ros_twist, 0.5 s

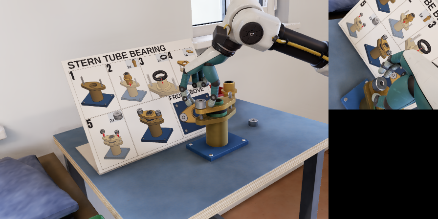R 411 -338 145, 0 1 -100, 95 -32 -1, 40, tips 15 20 124, 24 75 125, 6 75 125, -10 40 66, -22 39 60. Base. Camera 340 350 383, 22 -91 -34, -98 -20 -9

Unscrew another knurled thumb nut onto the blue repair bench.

twist: {linear: {x: 0.001, y: 0.001, z: -0.001}, angular: {x: -0.01, y: 0.00, z: -0.74}}
gripper: {position: 0.040}
thumb: {thumb_x: 0.000, thumb_y: 0.000, thumb_z: 0.000}
index: {index_x: 0.000, index_y: 0.000, index_z: 0.000}
middle: {middle_x: 0.000, middle_y: 0.000, middle_z: 0.000}
ring: {ring_x: 0.000, ring_y: 0.000, ring_z: 0.000}
little: {little_x: 0.000, little_y: 0.000, little_z: 0.000}
cmd_vel: {linear: {x: 0.000, y: 0.000}, angular: {z: 0.000}}
